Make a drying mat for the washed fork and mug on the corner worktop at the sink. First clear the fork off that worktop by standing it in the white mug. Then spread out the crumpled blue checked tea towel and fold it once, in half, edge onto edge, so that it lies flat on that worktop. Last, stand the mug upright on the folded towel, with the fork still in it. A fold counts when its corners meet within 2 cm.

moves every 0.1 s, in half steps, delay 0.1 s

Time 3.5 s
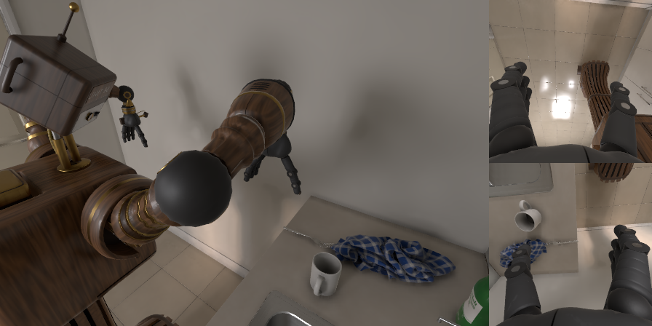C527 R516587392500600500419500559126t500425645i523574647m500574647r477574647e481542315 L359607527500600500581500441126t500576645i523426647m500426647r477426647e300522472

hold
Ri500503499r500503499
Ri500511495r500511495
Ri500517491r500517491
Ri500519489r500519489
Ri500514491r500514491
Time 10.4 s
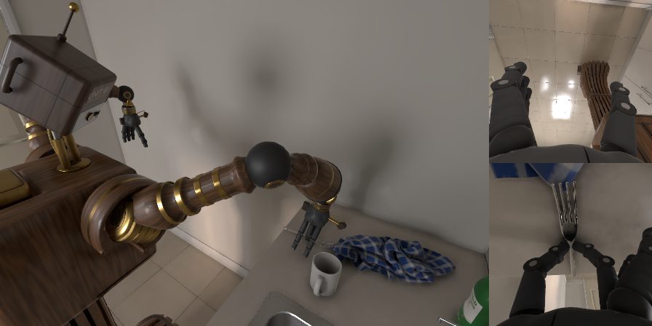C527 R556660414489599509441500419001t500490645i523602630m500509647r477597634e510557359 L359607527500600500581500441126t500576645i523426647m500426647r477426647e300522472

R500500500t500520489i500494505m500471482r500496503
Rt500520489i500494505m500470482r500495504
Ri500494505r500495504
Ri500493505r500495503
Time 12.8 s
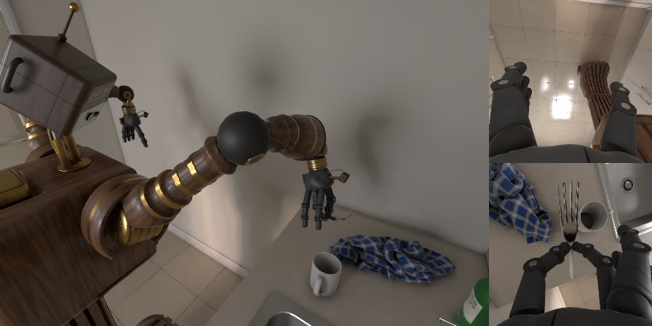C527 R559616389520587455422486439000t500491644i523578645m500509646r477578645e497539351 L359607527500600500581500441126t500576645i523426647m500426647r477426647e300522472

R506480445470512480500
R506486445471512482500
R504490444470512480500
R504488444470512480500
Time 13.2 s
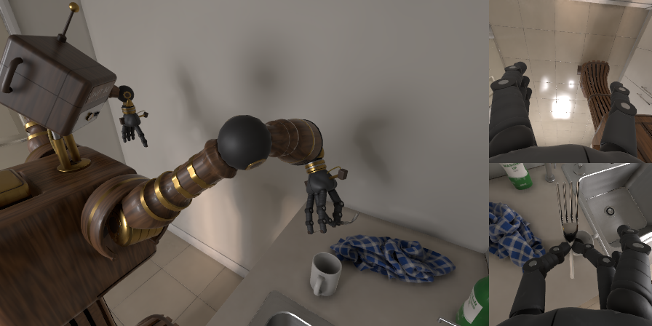C527 R560612376527571435415486449000t500491644i523578645m500509646r477578645e498541348 L359607527500600500581500441126t500576645i523426647m500426647r477426647e300522472

R506488445471512482500
R505490446471510482500
R503492455475510484500
R503492465481508489500
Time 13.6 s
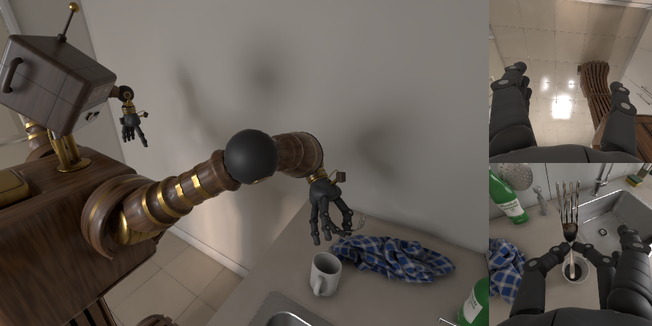C527 R561610364530552420410489459000t500491644i523578645m500509646r477578645e501547344 L359607527500600500581500441126t500576645i523426647m500426647r477426647e300522472

R503494475486504492500
R500496483491504496500
R499498492495502496500
R498498499498500499500
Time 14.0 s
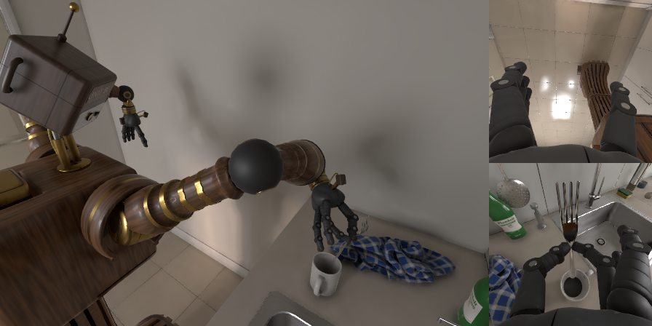C527 R562609360530544415408490462000t500491644i523578645m500509646r477578645e502549342 L359607527500600500581500441126t500576645i523426647m500426647r477426647e300522472

hold
hold
R499510502
R496522502
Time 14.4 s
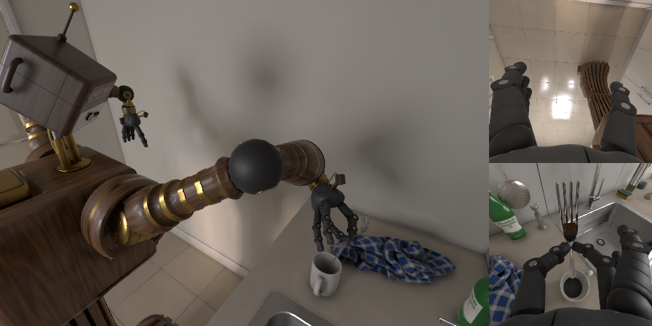C527 R561609361530544415408489462000t500491644i523578645m500509646r477578645e502549343 L359607527500600500581500441126t500576645i523426647m500426647r477426647e300522472

R492536507
R490550510
R488562513
R487566515
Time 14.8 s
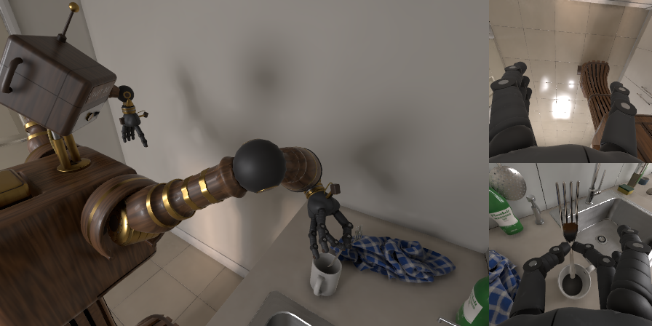C527 R559620363530544415408489462000t500491644i523578645m500509646r477578645e505551348 L359607527500600500581500441126t500576645i523426647m500426647r477426647e300522472

R487562515
R487554511
R490540507
R494530505
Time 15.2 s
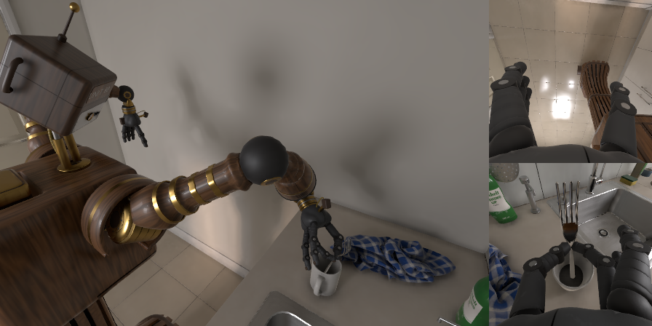C527 R557632365530544415408489462000t500491644i523578645m500509646r477578645e507553356 L359607527500600500581500441126t500576645i523426647m500426647r477426647e300522472

R495518504
R496510502t500514493m500476487
Rt500505498m500491497
R500500500t500499500m500501500
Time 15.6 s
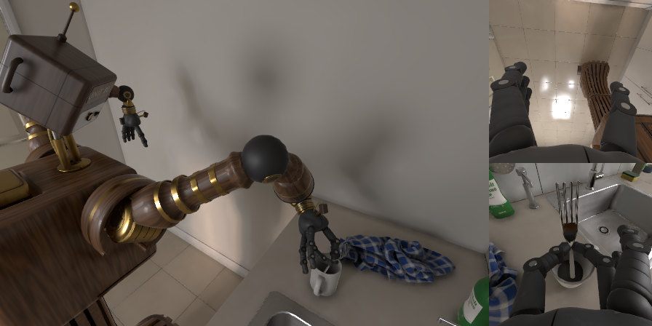C527 R556636366530544415408489462000t500491644i523578645m500509646r477578645e507553359 L359607527500600500581500441126t500576645i523426647m500426647r477426647e300522472

Rt500498500m500502500
Rt500497500m500503500
Rt500496499m500503499
Rt500488500i500512494m500510500r500512494
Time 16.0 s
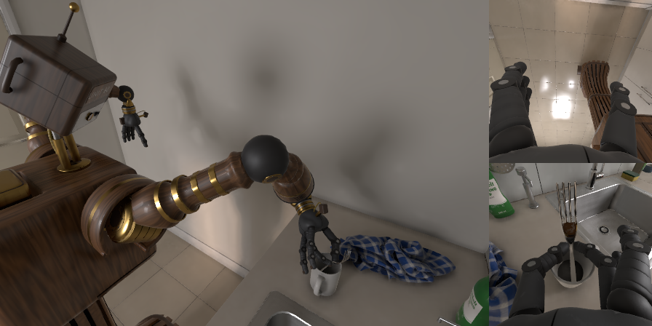C527 R556635366530544415408489462007t500488645i523578645m500512647r477578645e507553359 L359607527500600500581500441126t500576645i523426647m500426647r477426647e300522472

Rt500489500i500514492m500509500r500514492
Ri500514492m500507500r500514492
Rt500496500i500512491r500513491
Ri500512491r500511492
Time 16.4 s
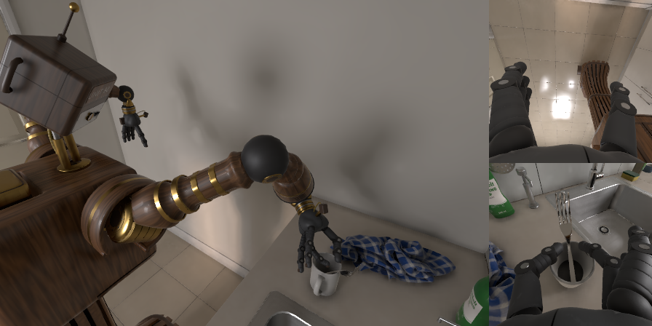C527 R556635366530544415408489462025t500478645i523593637m500521646r477594636e507553359 L359607527500600500581500441126t500576645i523426647m500426647r477426647e300522472

Rr500509493
Ri500506495
hold
hold
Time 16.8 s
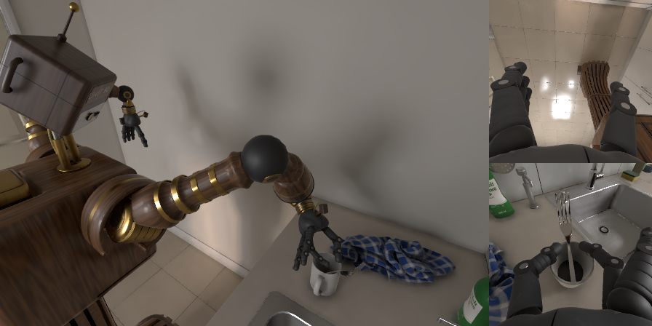C527 R556635366530544415408489462026t500478645i523602630m500521646r477602629e507553359 L359607527500600500581500441126t500576645i523426647m500426647r477426647e300522472

R498494506t500491500i500501499m500509500
R496488512t500490500m500510500
R493480520500502500500
R492474529503504500500
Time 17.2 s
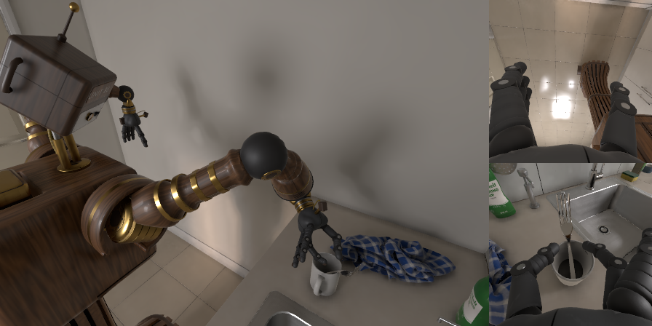C527 R555633368529544415408489463042t500470645i523602629m500529646r477603629e506551362 L359607527500600500581500441126t500576645i523426647m500426647r477426647e300522472

R492472534506508499500
R496474536508514499500t500495500m500504500
R500482534514520498500t500488500m500512500
R504490532517524497500t500488500
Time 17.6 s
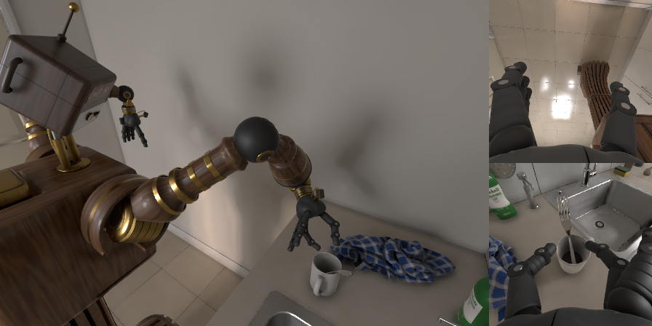C527 R554628376521550416404493472051t500465645i523602629m500534646r477603629e503546370 L359607527500600500581500441126t500576645i523426647m500426647r477426647e300522472

R507496528520528497500
R508500526521530495500
R509502524521528495500
R508500523520526497500
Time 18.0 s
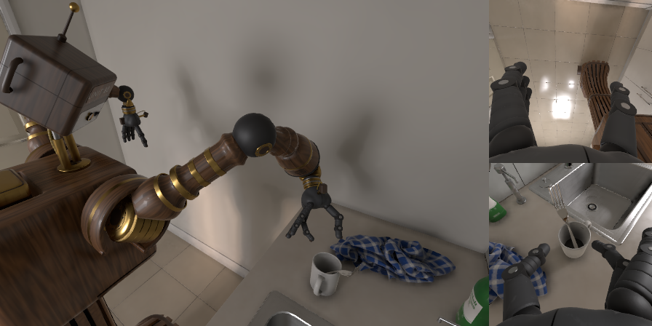C527 R556628383505562422400499493068t500456645i523602629m500542646r477603629e503547375 L359607527500600500581500441126t500576645i523426647m500426647r477426647e299522472

R506498519517524497500
R505500514514520498500
R503500510510514500500
R502500507506508499500
